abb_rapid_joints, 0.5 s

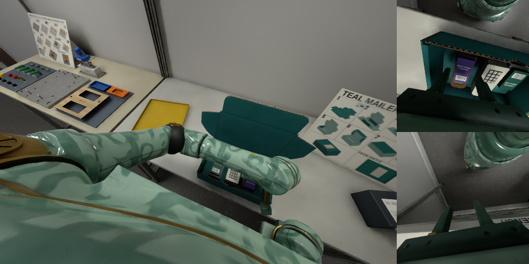R joints -29 11 -20 137 33 -125 65, 184 -213 852, 9 -14 -99, 2 99 -14, 50. L joints 52 -5 -86 95 78 -125 137, 326 -100 921, 25 0 -97, -1 100 0, 58. Torso joints 417. Base. Head 24 55. Camera 107 29 1444, 52 23 -82, 40 -91 0
T_ROB_R: MoveAbsJ [-29.3,11.3,-19.5,136.9,32.8,-124.9,64.7], vmax, fine, tool0;
T_ROB_R: g_MoveTo 49.6;
T_ROB_L: MoveAbsJ [52.3,-4.5,-86.2,95.3,78.3,-125.2,136.9], vmax, fine, tool0;
T_ROB_L: g_MoveTo 57.8;
Set_torso [417.4];
Set_base [0.0,0.0,0.0];
Set_head [23.8,55.1];

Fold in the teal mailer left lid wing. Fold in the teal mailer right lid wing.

T_ROB_R: MoveAbsJ [-29.3,11.3,-19.6,136.9,32.7,-124.9,64.8], vmax, fine, tool0;
T_ROB_L: MoveAbsJ [62.5,4.9,-78.4,111.9,99.3,-135.1,139.1], vmax, fine, tool0;
Set_head [23.7,55.1];
